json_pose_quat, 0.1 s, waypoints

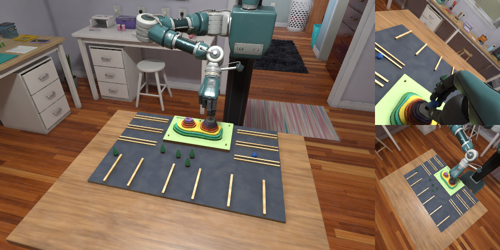R 481 -105 130, 8 -2 -100, 100 0 8, 8, tips 15 33 124, 24 58 125, 7 55 126, -10 42 56, -22 42 51. Camera 1282 -30 667, -78 -17 -60, -21 98 0
{"arm": {"position": [0.481, -0.105, 0.130], "rotation": [0.034, 0.706, 0.707, 0.021], "gripper": 0.008, "thumb": [0.015, 0.033, 0.124], "index": [0.024, 0.058, 0.125], "middle": [0.007, 0.055, 0.126], "ring": [-0.010, 0.042, 0.056], "little": [-0.022, 0.042, 0.051]}}

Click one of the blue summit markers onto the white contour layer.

{"arm": {"position": [0.480, -0.106, 0.124], "rotation": [0.033, 0.706, 0.707, 0.020], "gripper": 0.000, "thumb": [0.016, 0.046, 0.121], "index": [0.023, 0.053, 0.124], "middle": [0.006, 0.048, 0.123], "ring": [-0.010, 0.041, 0.057]}}
